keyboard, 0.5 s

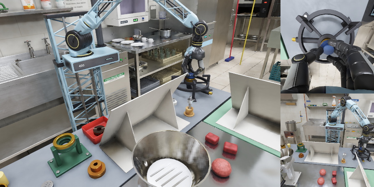R 312 457 1093, -5 100 6, -70 -8 71, 31, tips 0 -23 175, 30 10 175, 0 31 180, -30 9 175. Camera 587, -2 48 88, 100 5 0

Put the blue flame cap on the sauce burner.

> a5 s4 e51 x14
